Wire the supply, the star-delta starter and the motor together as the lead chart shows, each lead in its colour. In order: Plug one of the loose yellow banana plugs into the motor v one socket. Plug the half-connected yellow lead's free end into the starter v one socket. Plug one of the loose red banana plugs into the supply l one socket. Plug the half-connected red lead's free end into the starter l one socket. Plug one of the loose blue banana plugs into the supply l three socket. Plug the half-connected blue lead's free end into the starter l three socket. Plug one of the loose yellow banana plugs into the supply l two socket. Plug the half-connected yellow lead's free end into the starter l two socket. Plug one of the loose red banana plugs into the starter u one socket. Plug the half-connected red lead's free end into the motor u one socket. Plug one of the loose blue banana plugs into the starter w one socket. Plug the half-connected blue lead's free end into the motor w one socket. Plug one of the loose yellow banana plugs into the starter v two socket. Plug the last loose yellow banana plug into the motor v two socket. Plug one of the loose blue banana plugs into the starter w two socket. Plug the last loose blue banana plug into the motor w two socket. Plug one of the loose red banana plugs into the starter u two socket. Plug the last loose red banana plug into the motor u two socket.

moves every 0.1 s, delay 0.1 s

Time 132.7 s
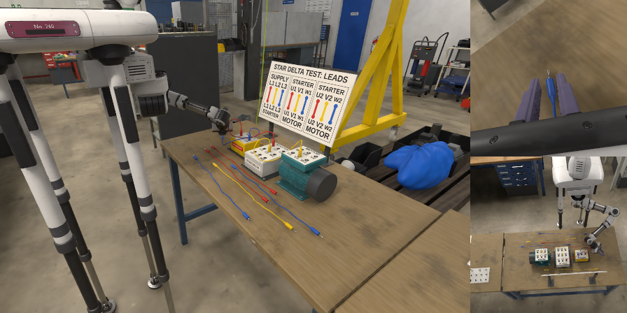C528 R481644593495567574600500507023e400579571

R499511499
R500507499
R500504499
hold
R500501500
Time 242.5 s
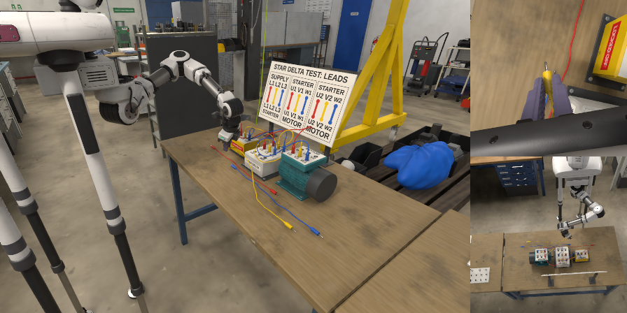C528 R492623504492594534539471588011e436541547

R524484493493483474500
R524483493493483474500
R525482493493482474500
R525482493493482473500
R525483494493482473500
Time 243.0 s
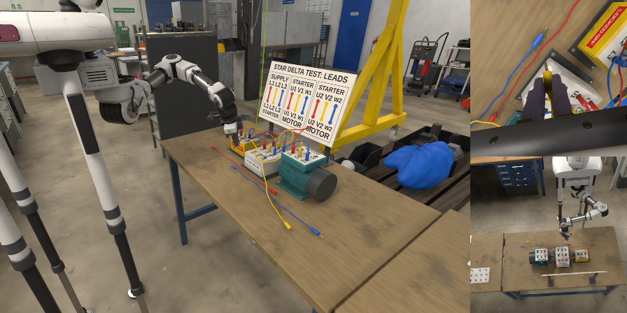C528 R504614500527593526496474597011e429543551

R525484494493483474500
R527485497493484476500e501510502
R528487499494486478500e505509500
R528491503496489483500
R526495505497492488500
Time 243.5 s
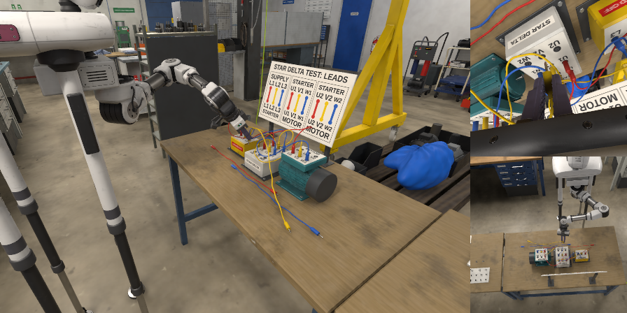C528 R517607498556578527463495593011e430548552

R523500507498496493500
R517503507499498496500
R510504506
R505504503
hold
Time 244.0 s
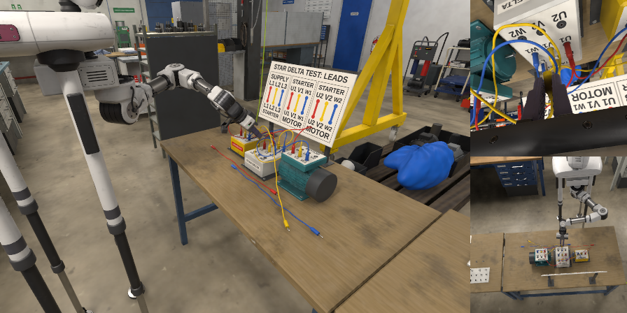C528 R526607501561574529457501590011e432553552

hold
R500500500
hold
hold
R499504500
R499508500e500500500
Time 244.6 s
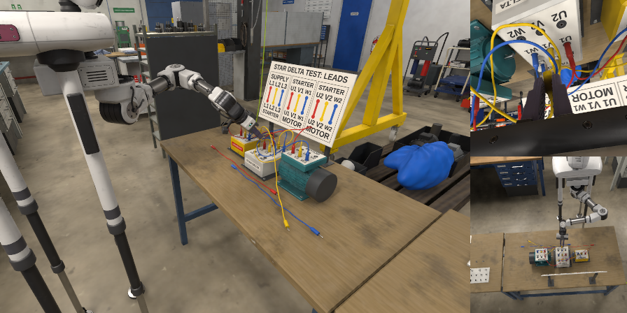C528 R527608501561574529457500590011e432553552

R499515501
R500519501501500500500
R500520500
R500518500
R500513500
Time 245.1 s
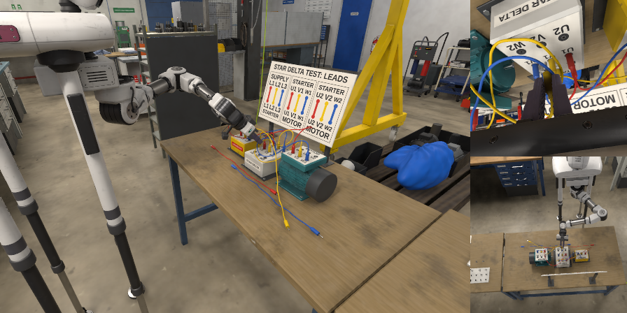C528 R526616501561573529457500590011e433557552

R501508500
hold
R500501500
hold
hold
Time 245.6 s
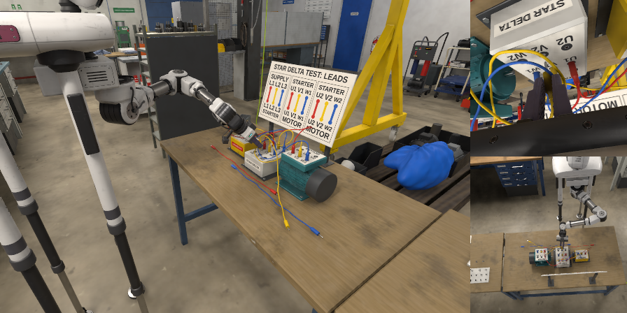C528 R526619501561573529457500590011e434559552

R500501500
R500503499
R500505499e502499499
R500505500
R500505500
R500505500
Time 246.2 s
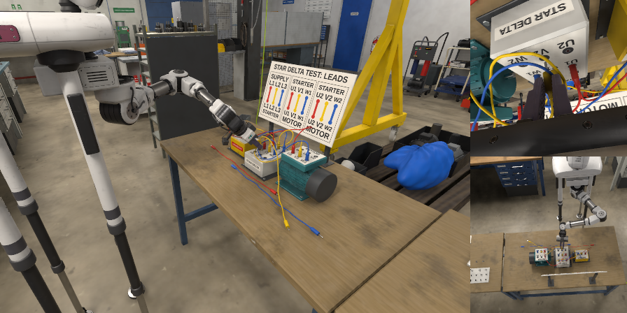C528 R527621501561573529457500590011e434559552

R500506499
R500506499
R500507499
R500507500500500501500
R499507500
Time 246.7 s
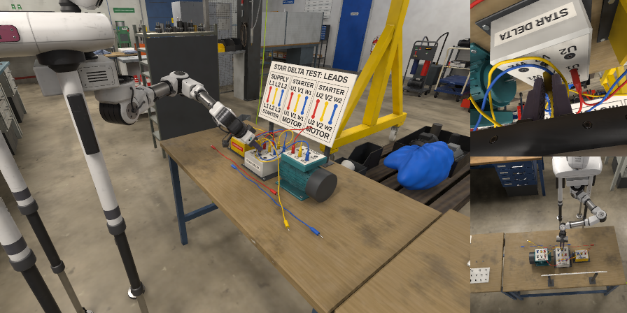C528 R527624501562573530457500590011e435561552

R499507500
R499507500
R499507499
R499509499
R500510499
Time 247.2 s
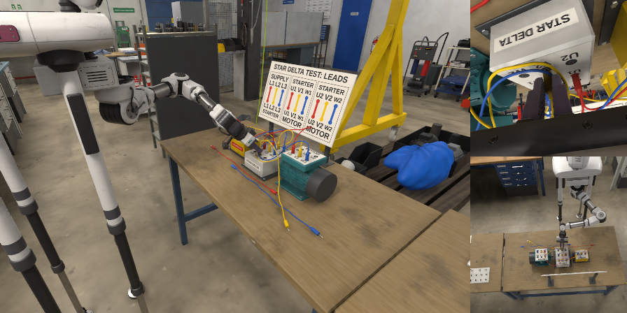C528 R527626501562573530457499590011e435563552

R500511499
R499510499
hold
R499508499
R500506499e502497499
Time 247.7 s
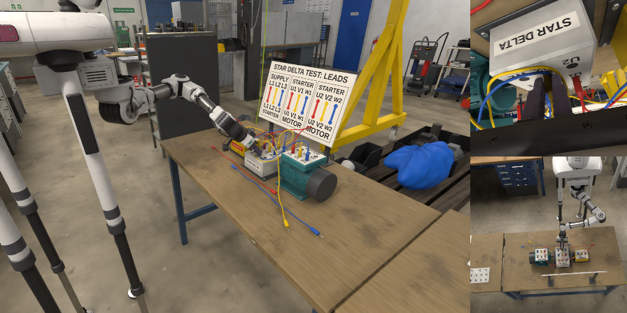C528 R527627501562572530457499590011e435564552

R500504499
R500502499
R500500499
R500498499
hold
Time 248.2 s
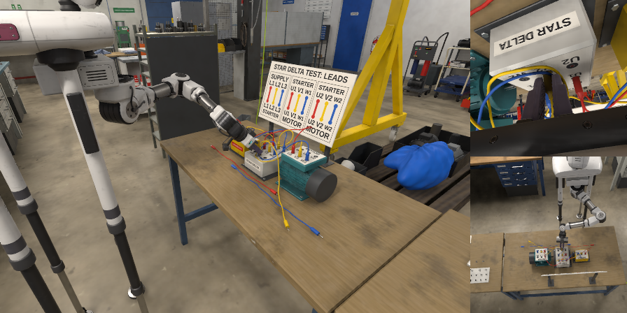C528 R527627501561573530457499590011e435562552

hold
hold
R500499499
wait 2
R500499499500500499514
R500499499500500499510
hold
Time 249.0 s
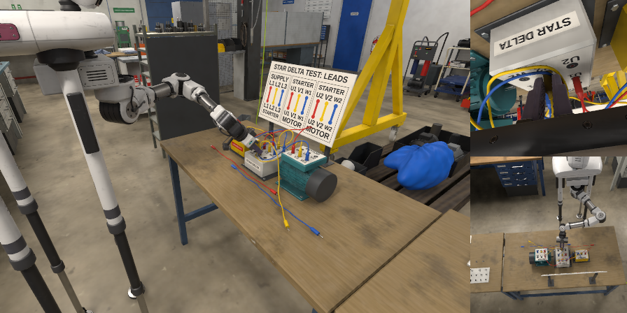C528 R527627501561573530457499590011e436562552

hold
hold
hold
R499500500
R498498499
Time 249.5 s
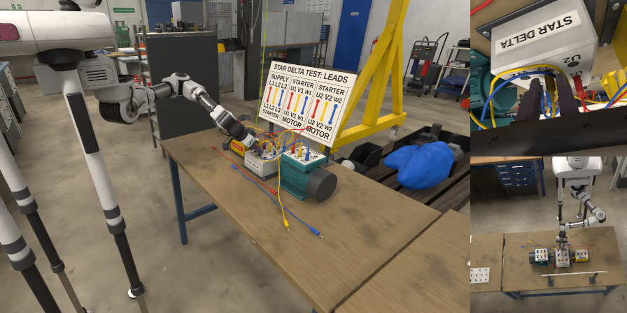C528 R527626501561573530457499590021e435562552

R496494498
R493489496
R489482494
R485473492e494482501
R481466491e492477501
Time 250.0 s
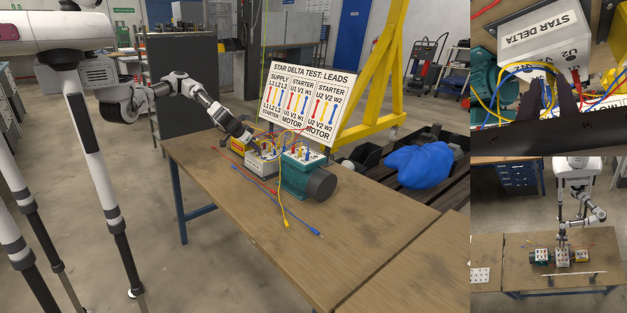C528 R522619498561573530457500590021e434558552

R479462489499500501500e490475501
R480464485498499502500
R484471479495497503500
R490481472492495504500
R497492464487493506500e526502488
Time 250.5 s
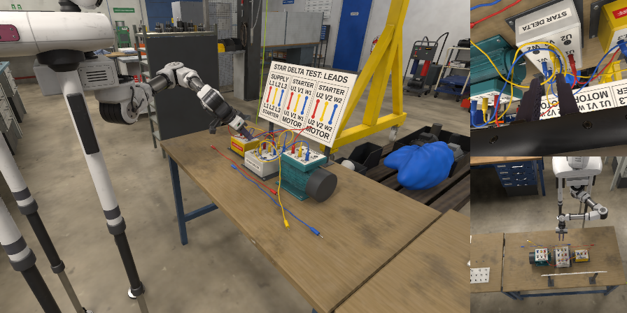C528 R513603489558577527454504588021e434550551

R503503458483490509500e535510484
R509514452479488511500e541520479
R513521449477486512529e541529478
R514523448476486512500e537533477
R512521449476486512500e530535479
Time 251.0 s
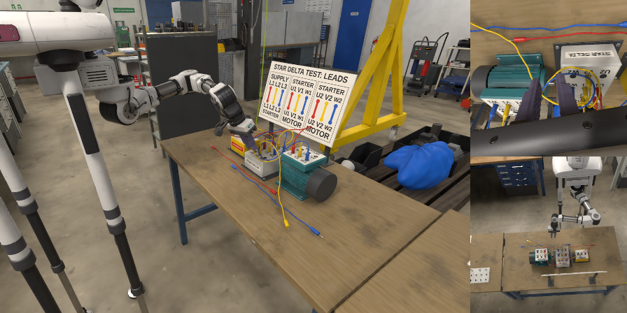C528 R518610466538592507434522572022e452561541

R511519451475486512500e523536481
R511517453475486511500e519536481
R513514454475486511500e516535481
R513513455475486512500e512536483
R515512455475486512500e510535482
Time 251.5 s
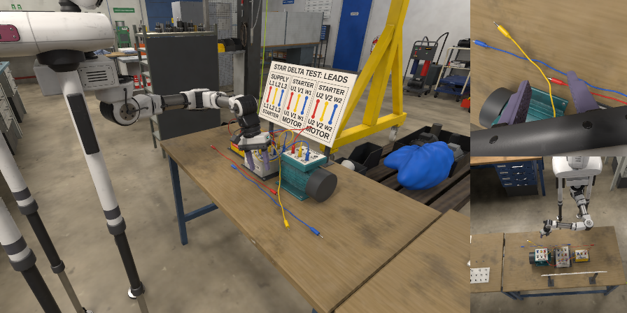C528 R523618442520594473414530541050e462578531

R515512456476486512500
R516512458476486511500
R518511462475485511500
R520510465475485511500
R521509469476486511500e498534482
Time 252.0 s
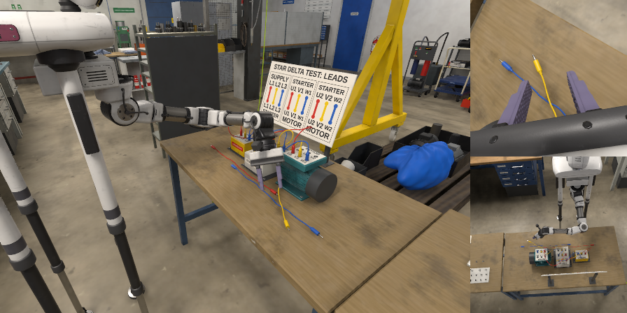C528 R532624421512579440402519506050e465597521

R522510474477487510500
R521512480480488509500
R518515485484491507500
R514518489489493505500
R508520493493496503500
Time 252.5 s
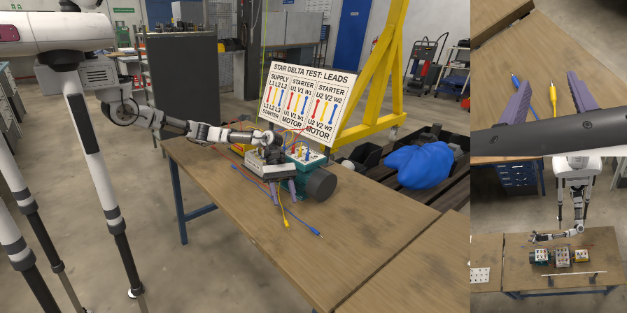C528 R541630411514559420401502484050e463611512

R503519497496498501500
R501514500
R501508501
hold
R500501500
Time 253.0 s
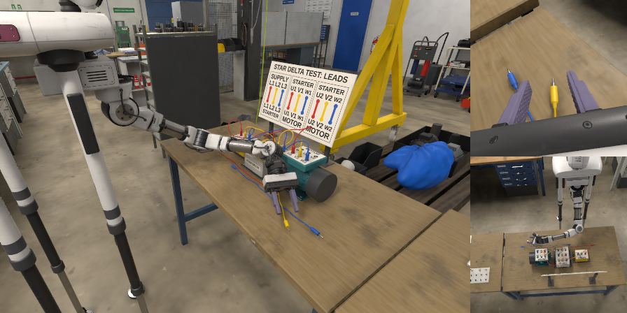C528 R542637410515556419402501482050e461616510

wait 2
R500502500500500500474
R499506500
R500511501500500501500
R501514502e498502500
R500515501
